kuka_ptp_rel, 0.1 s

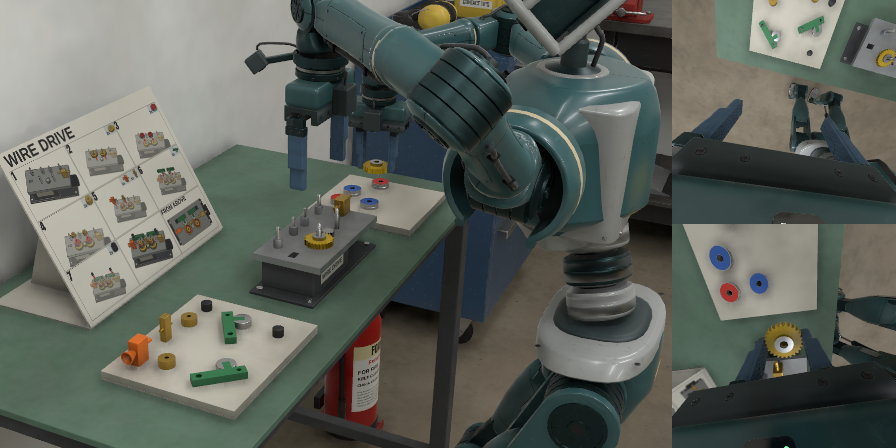R joints 99 54 -98 115 -85 88 -36, 412 -222 124, 0 0 -100, -99 -11 0, 47. L joints 7 123 24 123 -46 94 -140, 286 303 320, 0 0 -100, 0 -100 0, 110. Torso joints 405. Base. Camera -234 1415 791, 37 -83 -41, -91 -42 3

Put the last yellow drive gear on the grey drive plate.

R: PTP_REL {A1 -0.42, A2 -3.75, A3 0.50, A4 -0.94, A5 0.52, A6 -0.34, A7 3.28}
R: GRIP(36.9)
